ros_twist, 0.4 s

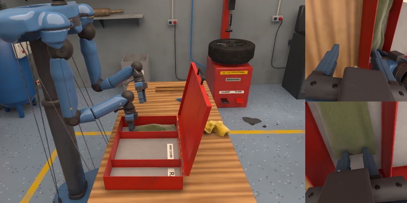R 353 -80 33, 2 0 -100, 0 -100 0, 30. L 420 70 150, 15 -40 -91, -13 -92 38, 70. Base. Camera 547 -1281 834, -4 89 -45, 100 3 -4

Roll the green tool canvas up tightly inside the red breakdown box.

right_twist: {linear: {x: 0.003, y: 0.008, z: -0.023}, angular: {x: 0.00, y: 0.00, z: 0.00}}
right_gripper: {position: 0.030}
left_twist: {linear: {x: 0.000, y: 0.000, z: 0.000}, angular: {x: 0.00, y: 0.00, z: 0.00}}
left_gripper: {position: 0.070}
cmd_vel: {linear: {x: 0.000, y: 0.000}, angular: {z: 0.000}}
